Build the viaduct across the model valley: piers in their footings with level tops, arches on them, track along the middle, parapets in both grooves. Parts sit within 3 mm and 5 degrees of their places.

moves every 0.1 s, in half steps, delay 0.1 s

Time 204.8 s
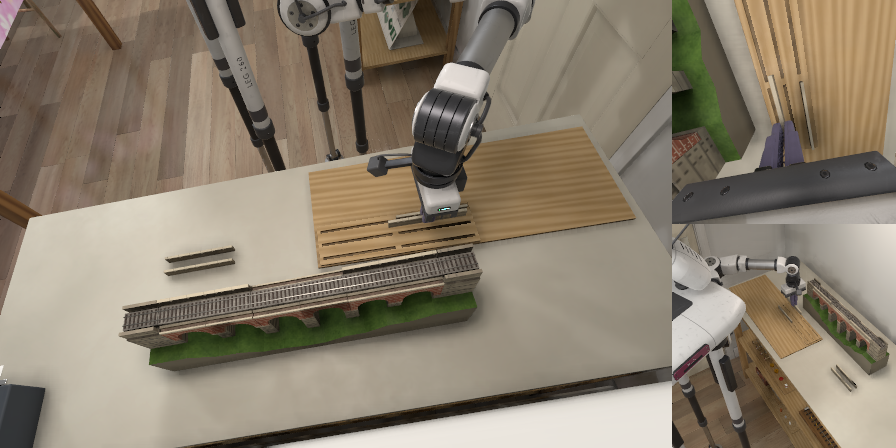C561 R523647330500600500488500599004e560589413

R417440447500498500500
R415444445
R413448444
R413448444
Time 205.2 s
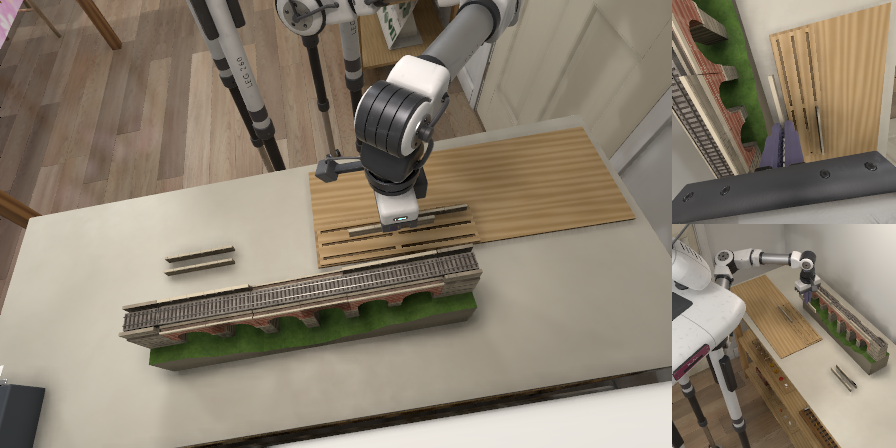C561 R508635321500600500487500599004e552581397

R413450444500498502500
R413450444
R413454444
R417464447
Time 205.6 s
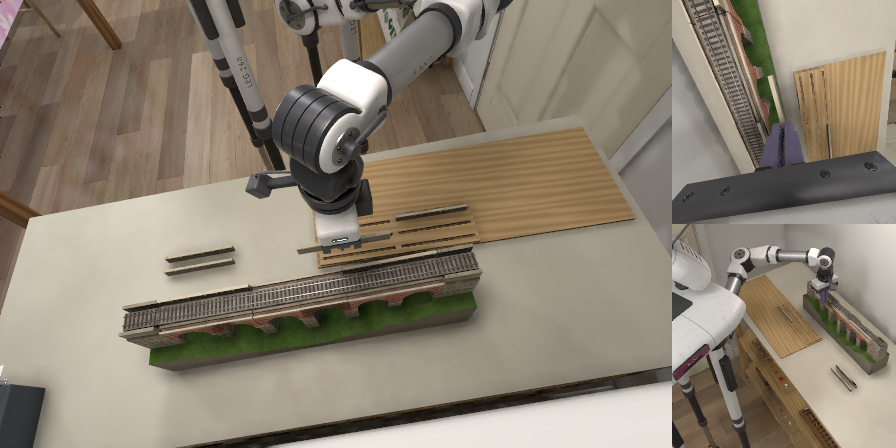C561 R488623308500600501486499599004e539576381

R427480453498498500500
R450502467
R473520482
R490522493
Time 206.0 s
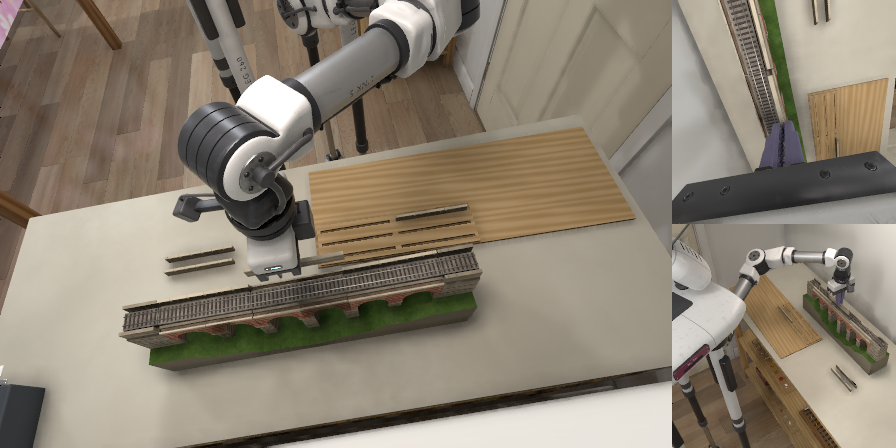C561 R473618298500600500485500599004e526574370

R498512498
R502504500
hold
R500502500
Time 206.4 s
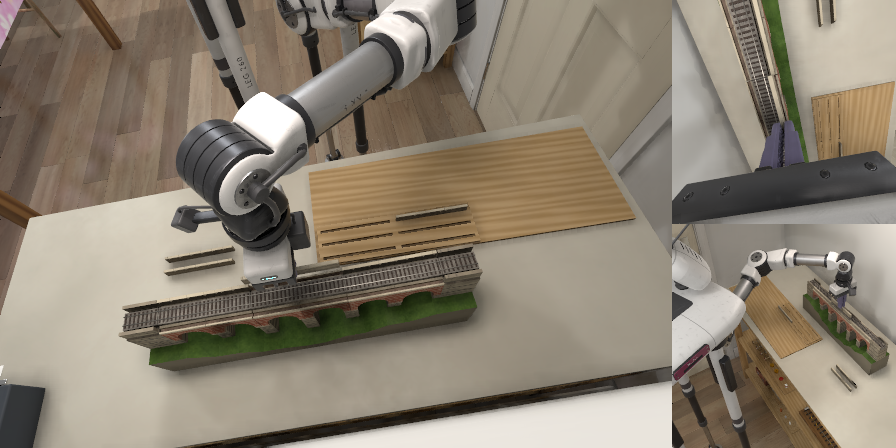C561 R472621298500600500485500599004e526575369

hold
hold
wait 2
R502504500
R502508500
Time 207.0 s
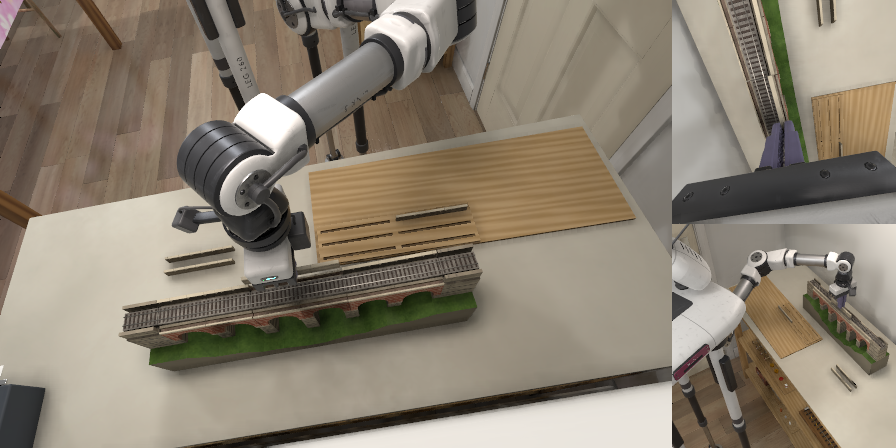C561 R471622298500600500485500599004e526575369

R502508500
R500508500
R500510500
R500512500
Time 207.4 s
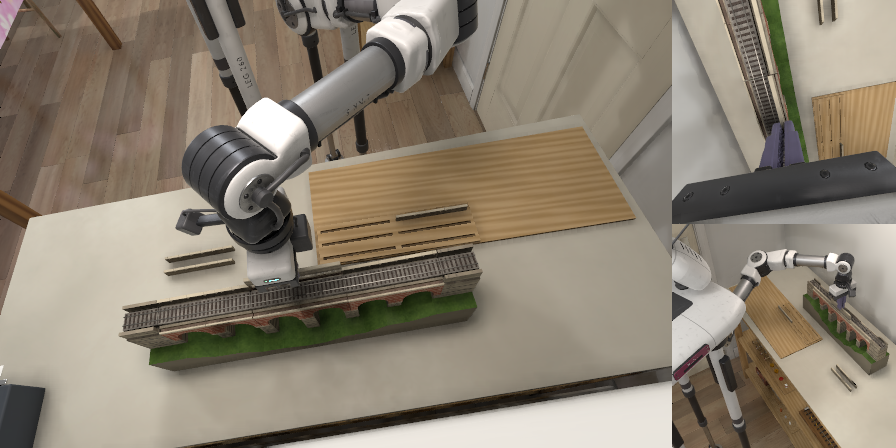C561 R472623298500600500485500599004e526576369

R500512500
R500512500
R500512500
R500512500
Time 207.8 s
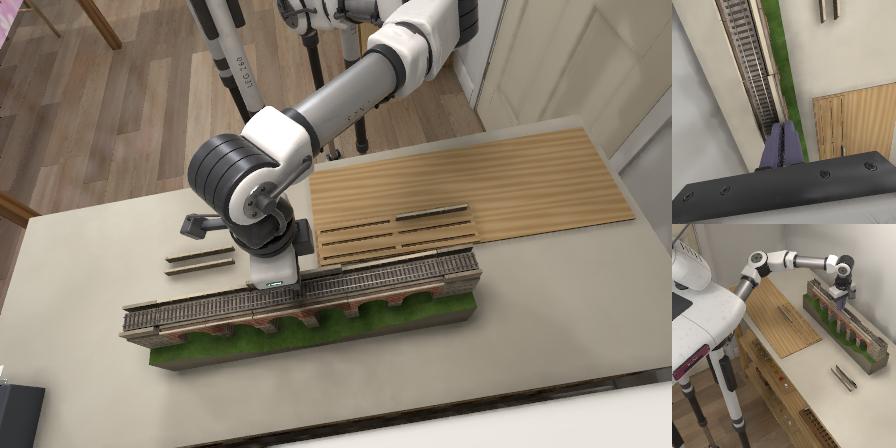C561 R472626298500600500485500599004e527577369

R500512500
R500512500
R500508500
R500506498
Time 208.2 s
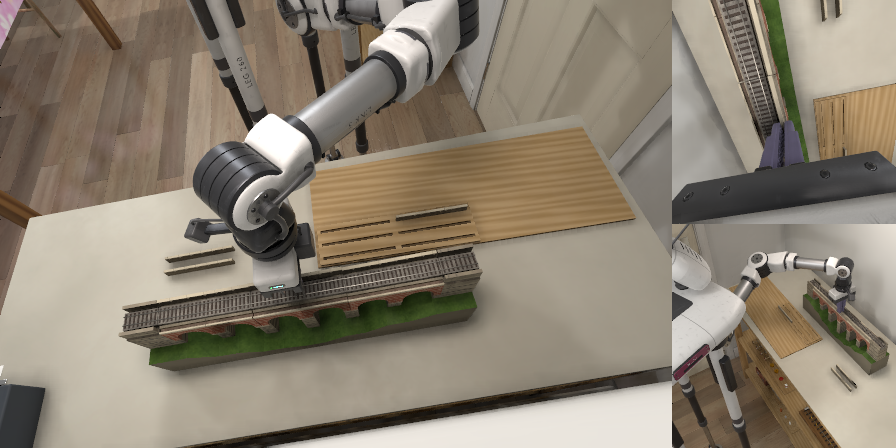C561 R472629298500600500485500599004e527578369

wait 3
R500500500
hold
hold
R500500500500500500514
R500500500500500500511
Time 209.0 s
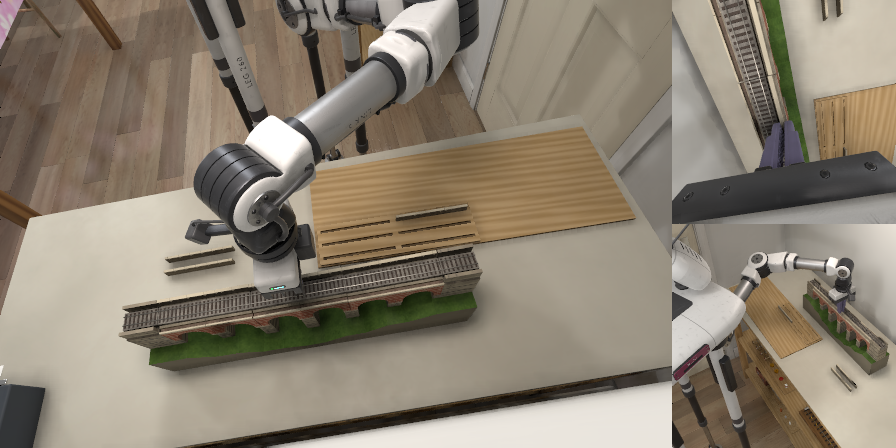C561 R472629297500600500485500599004e527579368

hold
hold
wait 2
R498490500
R498472502
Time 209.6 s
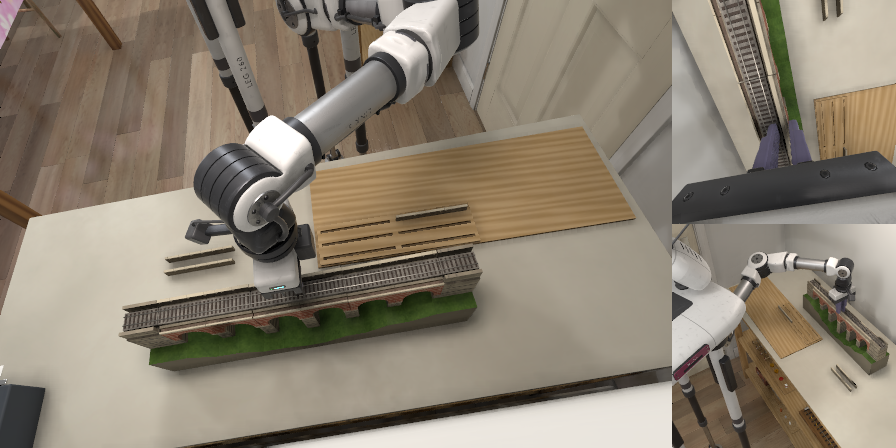C561 R472629297500600500485500599015e527579368

R484458507
R461452516
R438472524
R422508531
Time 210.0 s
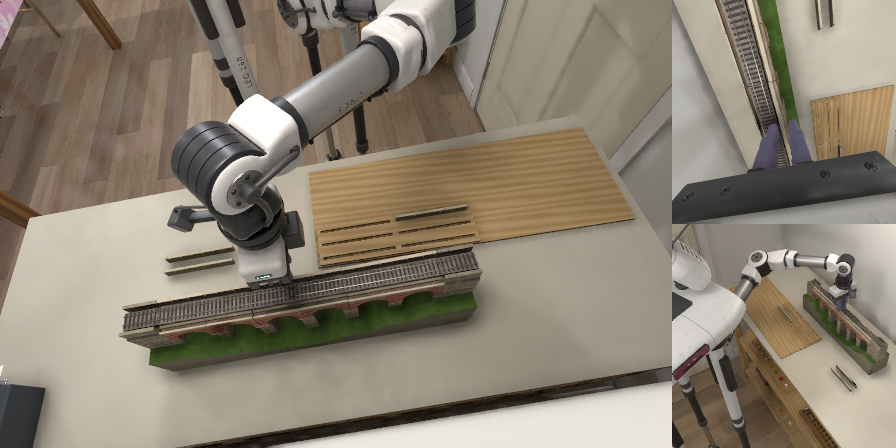C561 R468621299500600500485500599015e525575368

R414540535
R414556533
R418562533
R422566531
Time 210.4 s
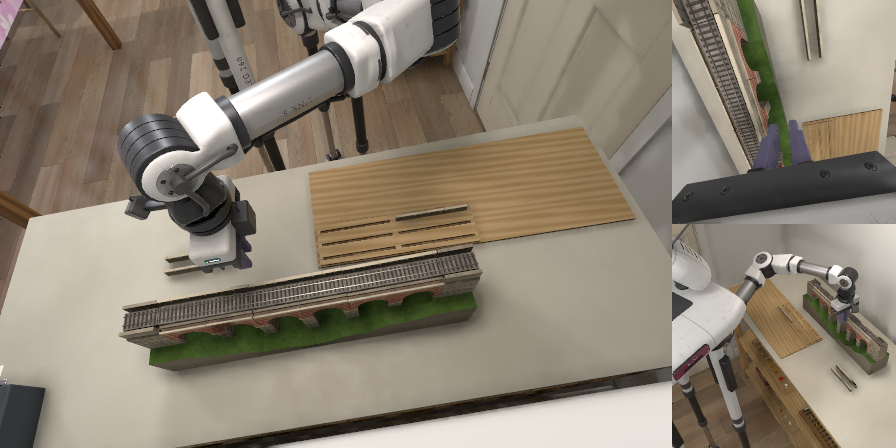C561 R451627306500600500485500599015e520575364

R424568529
R422568529
R422568529
R424568531
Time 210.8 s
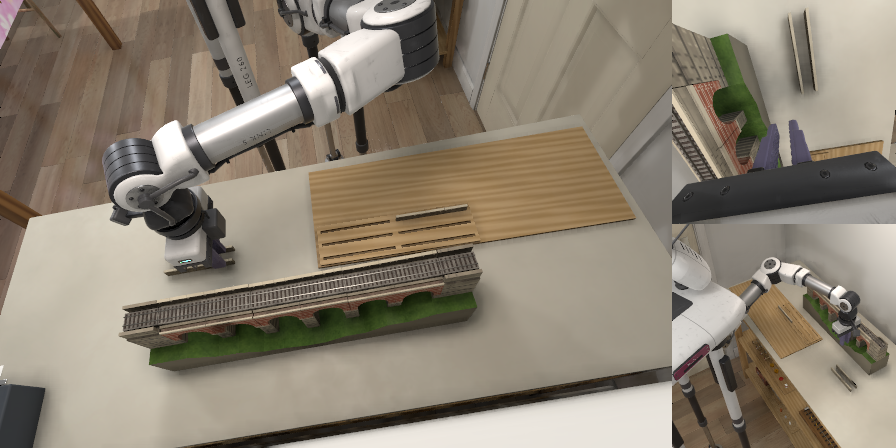C561 R435641313500600500485500599015e512580359

R428566529500502502500
R436558526
R449546519
R463532514
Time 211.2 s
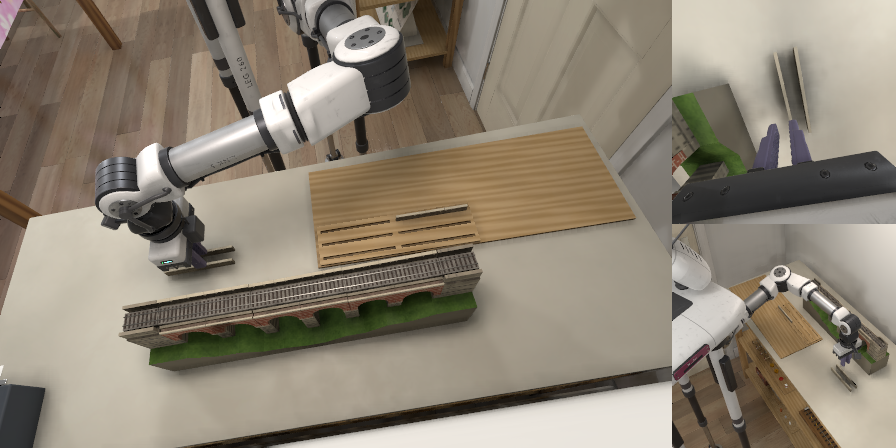C561 R421653318500600500486500599015e503586353

R477520509
R488510503
R494504502
R498502502
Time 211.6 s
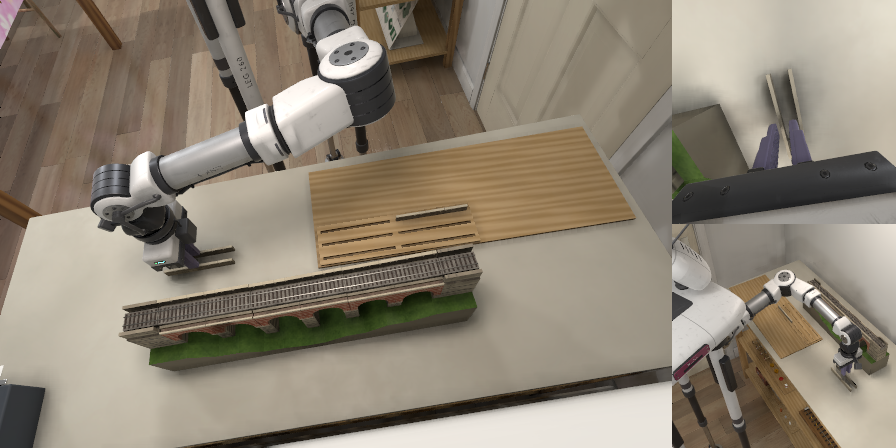C561 R414660321500600500486500599015e499589351

hold
R500500500
hold
hold
R500508494
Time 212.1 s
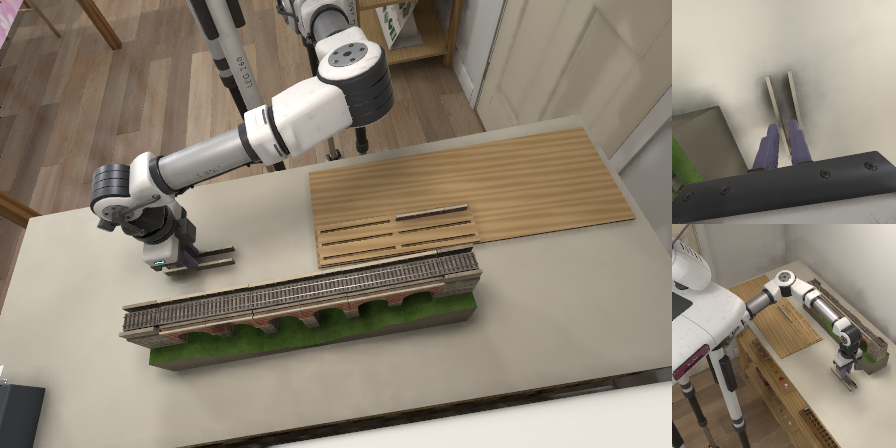C561 R414660321500600500486500599015e498589351

R503514490
R503518490
R502516494
R500514498
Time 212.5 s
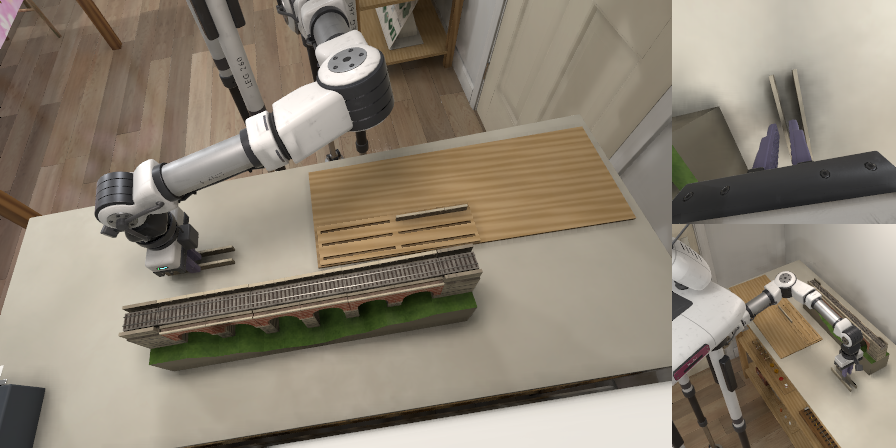C561 R414663320500600500486500599015e498590351

R500510500
hold
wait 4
R500500500500500500495
hold
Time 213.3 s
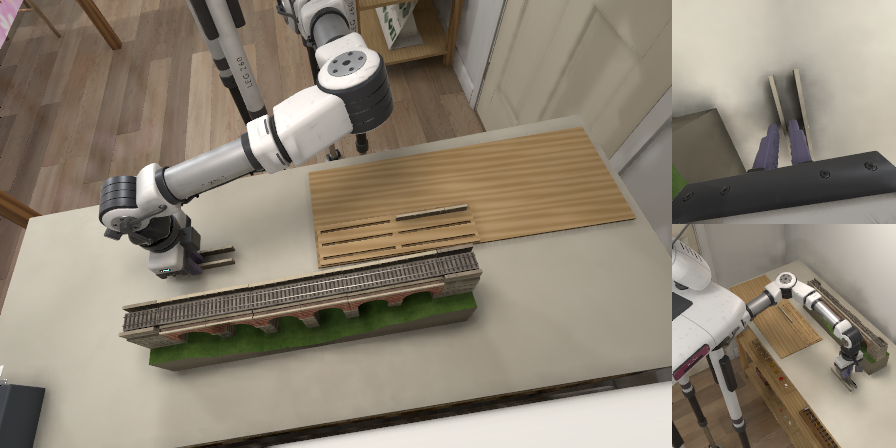C561 R414665320500600500486500599015e498591350

hold
R500500500500500500496
R500500500500500500497
R500500500500500500497
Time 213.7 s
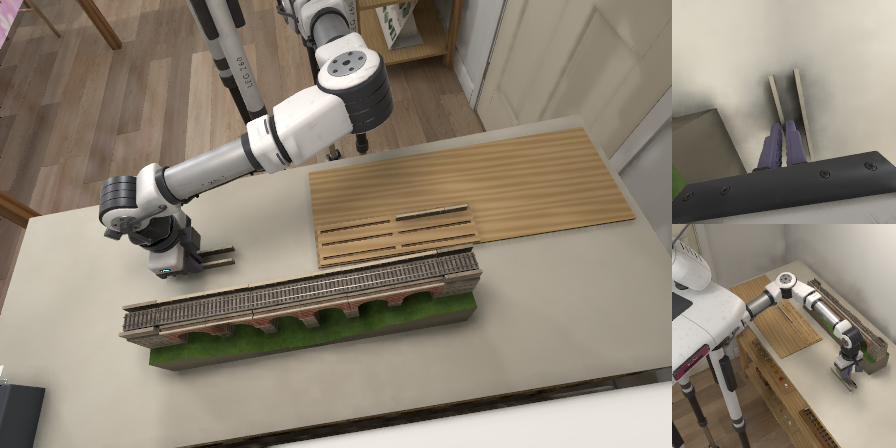C561 R414665320500600500486500599005e498591350

hold
hold
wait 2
R500480500
R500458500
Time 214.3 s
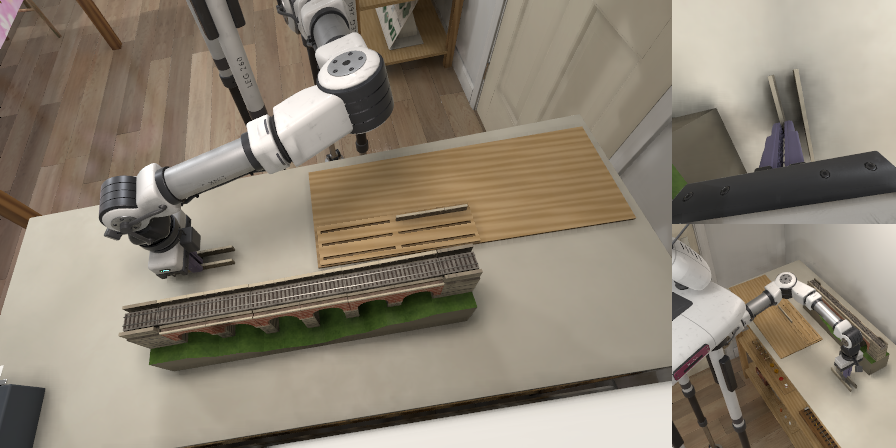C561 R414664320500600500486500599004e498591350

R504430496
R506410492
R513398483
R520396473
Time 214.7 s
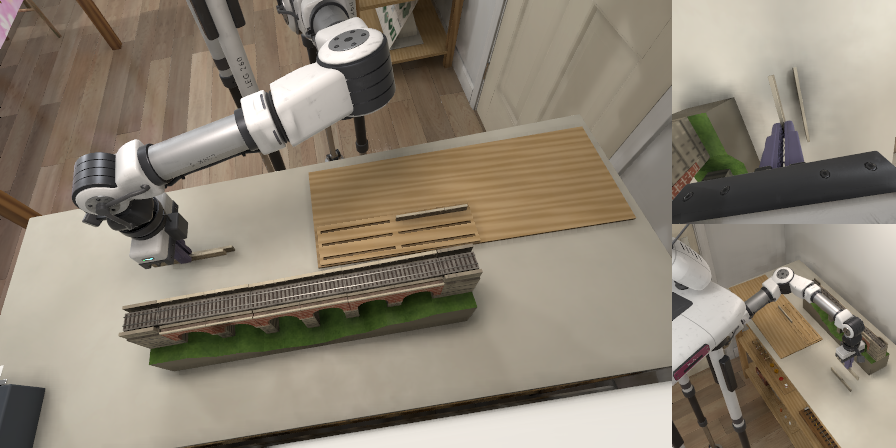C561 R415648318500600500486500599004e499585352

R531402460
R539410448
R548424435
R555438425
